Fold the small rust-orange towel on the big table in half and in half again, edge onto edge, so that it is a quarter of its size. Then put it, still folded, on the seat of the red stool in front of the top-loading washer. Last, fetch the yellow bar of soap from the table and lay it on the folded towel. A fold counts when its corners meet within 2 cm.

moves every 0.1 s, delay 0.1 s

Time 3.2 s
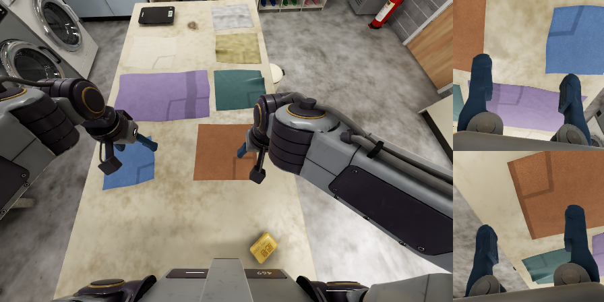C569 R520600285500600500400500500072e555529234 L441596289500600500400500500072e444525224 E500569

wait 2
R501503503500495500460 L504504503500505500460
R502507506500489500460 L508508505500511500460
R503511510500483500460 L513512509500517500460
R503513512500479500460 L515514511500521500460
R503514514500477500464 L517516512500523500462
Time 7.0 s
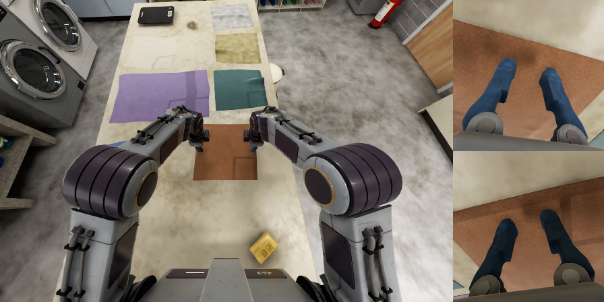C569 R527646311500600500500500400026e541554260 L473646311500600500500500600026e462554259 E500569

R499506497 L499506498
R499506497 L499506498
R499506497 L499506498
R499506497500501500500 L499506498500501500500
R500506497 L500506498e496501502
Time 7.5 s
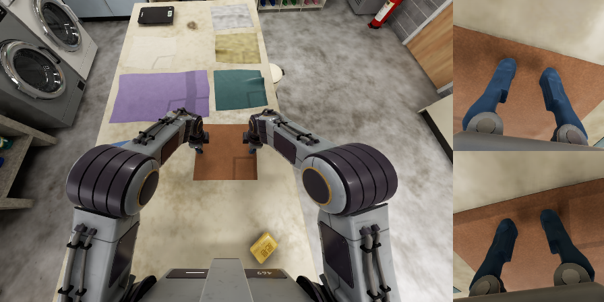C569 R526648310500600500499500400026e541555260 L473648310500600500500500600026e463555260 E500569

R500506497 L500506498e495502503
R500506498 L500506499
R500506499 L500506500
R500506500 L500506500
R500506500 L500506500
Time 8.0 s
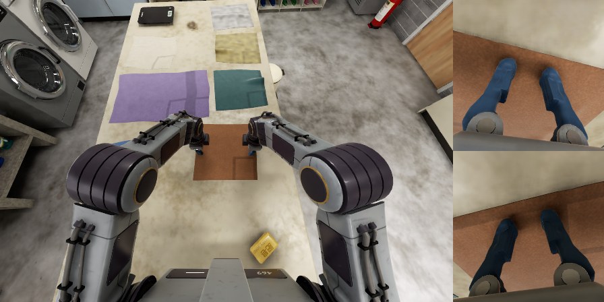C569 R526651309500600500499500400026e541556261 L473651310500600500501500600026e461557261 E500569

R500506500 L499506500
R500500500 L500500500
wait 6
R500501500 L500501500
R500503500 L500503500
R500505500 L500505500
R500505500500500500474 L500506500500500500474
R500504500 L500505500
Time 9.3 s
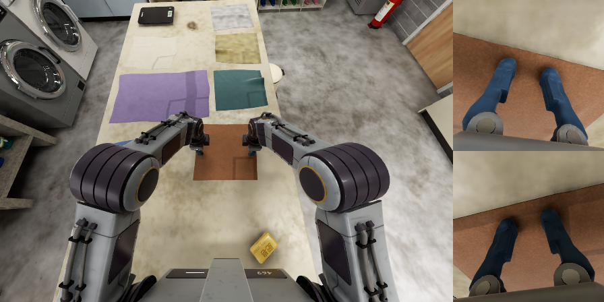C569 R526651309500600500499500400026e541557261 L473651310500600500501500600026e461557261 E500569

L500504499
R500503499 L500503499
L500502498
L500502499
hold
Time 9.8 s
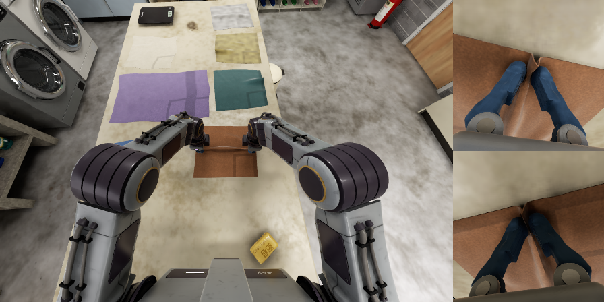C569 R526651309500600500499500400002e541557261 L473651310500600500501500600003e461557261 E500569

R500502499 L500503500
R500503499
hold
R501503499 L500503499
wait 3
R500502499 L500501499
R500493500 L500492500
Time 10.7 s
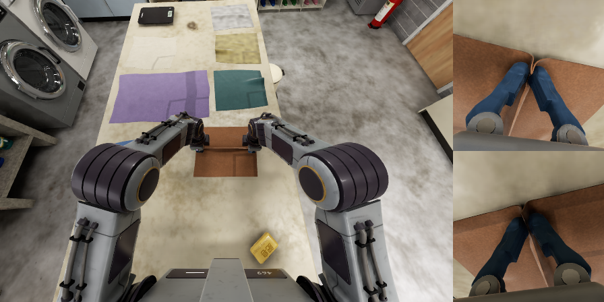C569 R526651309500600500499500400002e541557261 L473652310500600500501500600002e462557261 E500569

R500482502 L500481502
R500467505 L500466505
R500456508501500500500 L500456508501500500500
R500450512503500499500 L500450513503500500500
R500448516505500500500 L500449516505500500500
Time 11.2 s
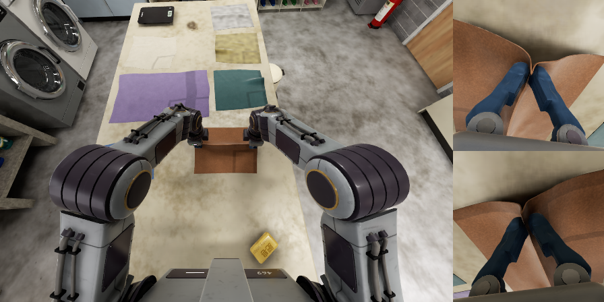C569 R526639312500600502499502400002e541551257 L473639312500600501501499600002e460551257 E500569

R500450519507499500500 L500451519507500500500
R500454520508499500500 L500454520508500500500
R501460518508500500500 L500460518508500500500
R500469514508500500500 L500469514508500500500
R500485502509500500500 L500485501509500500500
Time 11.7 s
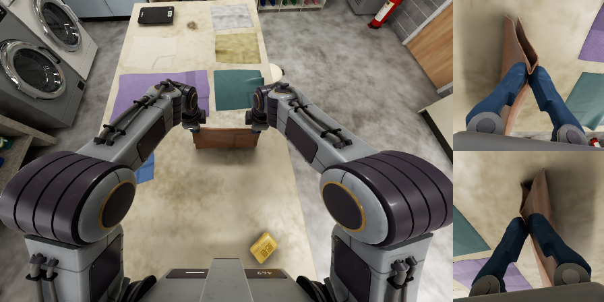C569 R526621319500599512499512401002e542545253 L473621319500599512501488599002e460545253 E500569

R500500488512500500500 L501500487512500500500
R500514473514500500500 L500514473515500500500e504477473
R500521465516500500500e498478473 L500522465517500500500e500477473
R500526463517500500500e503482479 L499526463517500500500e494481478
R500529463517500499500e507488487 L499529463517500500500e492487486
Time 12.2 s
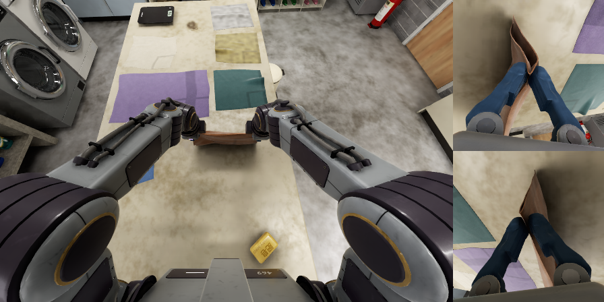C569 R526625310500595531499531405002e541537244 L473625310500595532500468595002e460537243 E500569

R500531464517500499500e508495496 L499531464517500500500e491494495
R500531464517500499500e502500502 L499532465516500501500e492500503
R500531465516500500500e499506508 L499531465516500501500e498506509
R500531466515500500500e495513515 L500531466515501500500e505511514
R500530469513499500500e492519520 L500530468514501500500e509517518
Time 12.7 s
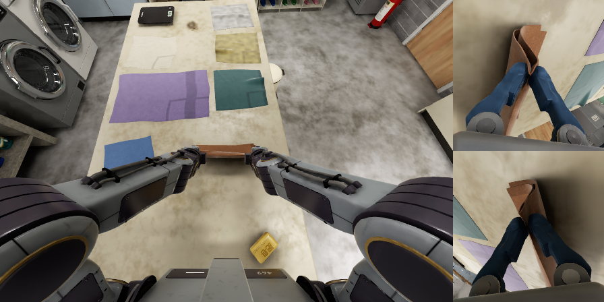C569 R526638295501585552499552415002e542537245 L473638296500585552500448585002e458537244 E500569

R499528471512499500500e489524523 L501527471512501500500e511522521
R499524476510499500500e486526522 L501523476510501500500e512524521
R499519480508500500500e484525519 L501519481508500500500e515524519
R499512487505500500500e487518512 L500513488505500500500e512518513
Re492510506
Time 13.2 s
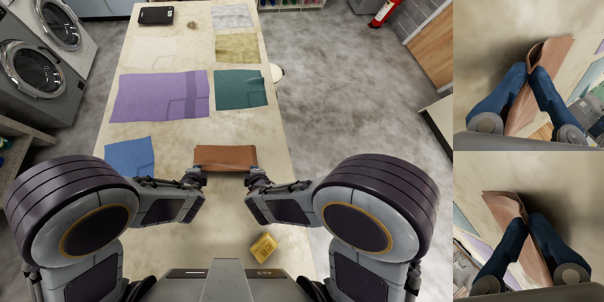C569 R526647285500577563499563423002e537546253 L473647286500577563501437577002e463545252 E500569

hold
hold
hold
hold
hold
R500500500500500500516 L500500500500500500516
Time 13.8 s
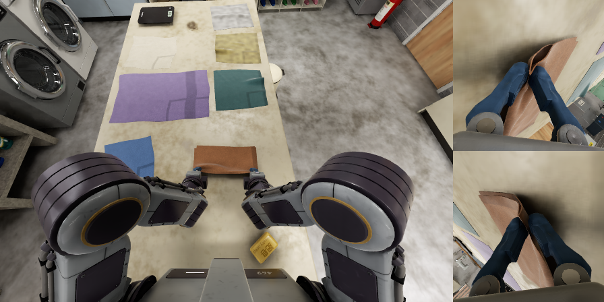C569 R526648285501577564499564423002e536547253 L473648286500577564501436577002e464546253 E500569

hold
hold
hold
hold
hold
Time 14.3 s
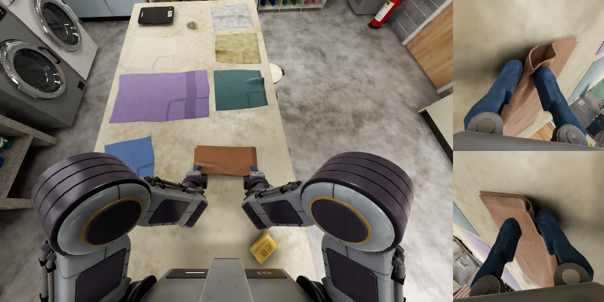C569 R526648285501577564499564423018e536547253 L473648286500577564501436577018e464546253 E500569

R500497496499500500500e506497500 L500496496498500500500e493496499
R500491489495500500500e518492499 L501491488495500500500e481490497
R500484484491500500503e532484495 L500484483490500500504e467482494
R500480484486500500500e543478490 L500480483486500500500e457478489
R500477489482500500507e548478487 L500477488482500500507e452476484
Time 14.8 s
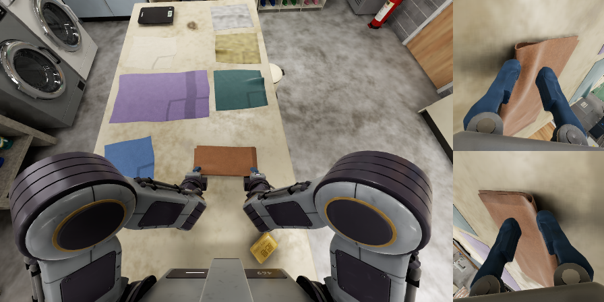C569 R526645281501581559499559419019e544543252 L473645282500581559501441581019e456542251 E500569

R500476494479500500500 L500476493479500500500
R501475499478500501503 L500475499478500499503
R503474503477499502500 L498474503477500498500
R509474511478498505500 L492474510478501495500
R517474520479497509500 L486474519479502491500
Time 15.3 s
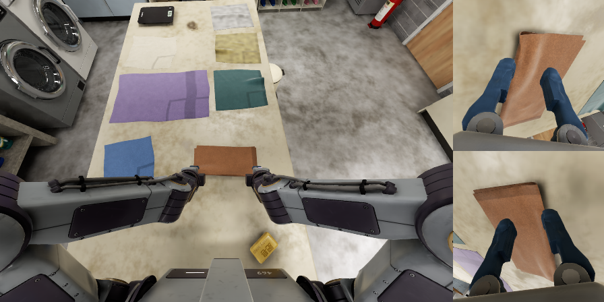C569 R527635280500594534499534406028e563537246 L472635280501594534500466594028e438535244 E500569

R524475528481497512500 L480475527481502488500
R528476532483498514500 L476476531483502486500
R529478532484498514500 L476478531484501486500
R527480530486498512500 L477480529486501487500
R521485523489498510500 L482485523489501490500
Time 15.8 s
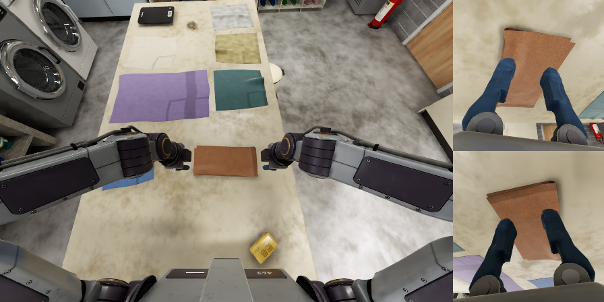C569 R538624292481598506499506400028e579541245 L463624292520598506499494600028e422539244 E500569

R513491514 L489491514
hold
R501499501
hold
hold
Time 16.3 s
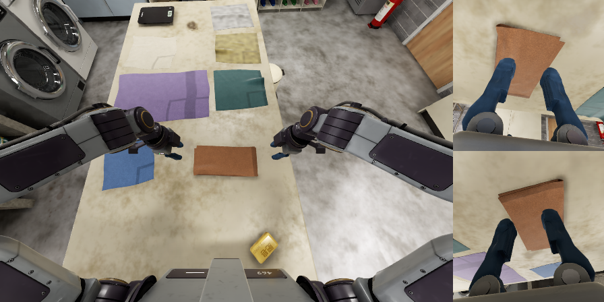C569 R541622296476597501500501400028e581542245 L460622296525597501500499600028e421541245 E500569

R500500500
hold
B500499502
B500495506
B499490513
B499485520
B499480527
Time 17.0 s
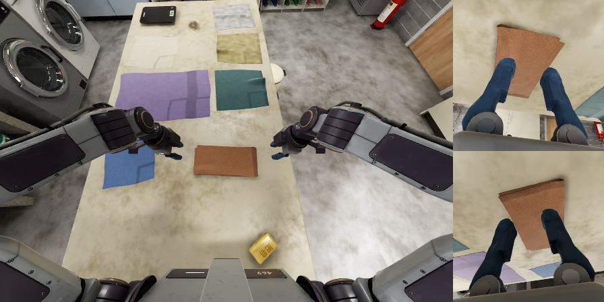C569 R541622296476597501500501400028e581542245 L460622296524597501500499600028e421541245 E500569

B499474534
B498469541
B498465548
B499460553
B499456559
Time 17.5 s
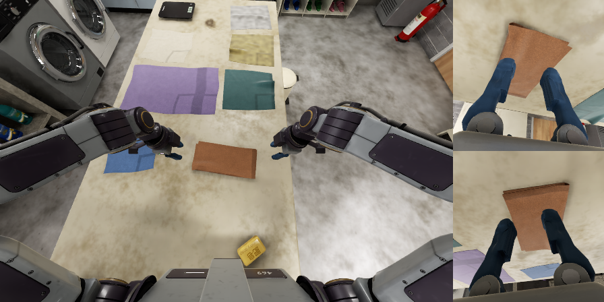C569 R541622296476597501500501400028e582542247 L460622295525597501500499600028e422541243 E500569

B499452564
B499449569
B499445573
B499442577
B500440581
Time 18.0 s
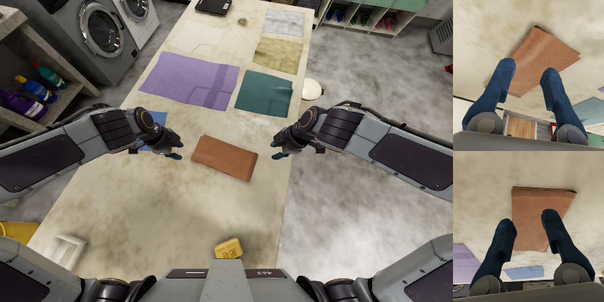C569 R541622296476597501500501400028e582542247 L460622296525597501500499600028e423541242 E500569

B500438583
B500436586
B500435587
B500434588
B500434589
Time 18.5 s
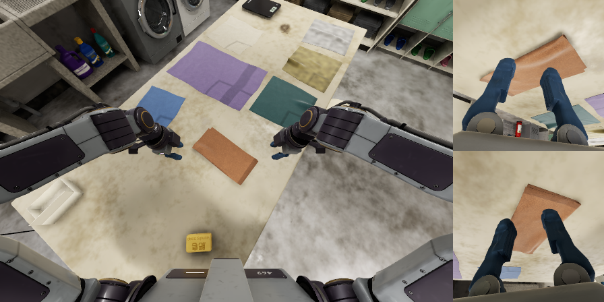C569 R541622296476597500500500400028e582542248 L460622295525597501500499600028e423541242 E500569

B500434589
B500434588
B500435587
B500437585
B499439583
